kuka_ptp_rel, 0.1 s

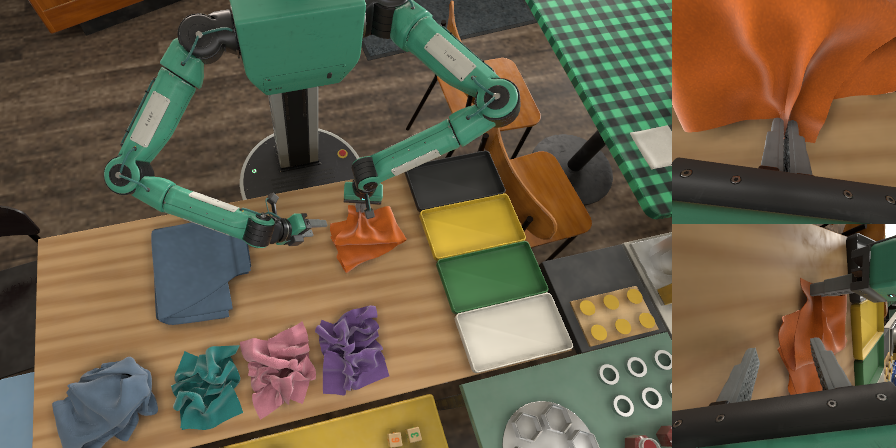R joints 54 44 -75 103 -76 52 -143, 506 -55 54, -14 76 -64, 1 64 77, 56. L joints 92 28 -123 116 -104 60 74, 453 100 14, 1 0 -100, -30 -96 0, 3. Torso joints 646. Base. Camera 1034 -170 1293, -39 13 -91, 25 97 3

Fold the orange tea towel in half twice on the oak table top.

L: PTP_REL {A1 0.04, A2 0.03, A3 0.05, A4 -0.10, A5 0.28, A6 0.03, A7 -0.25}
L: GRIP(3.3)
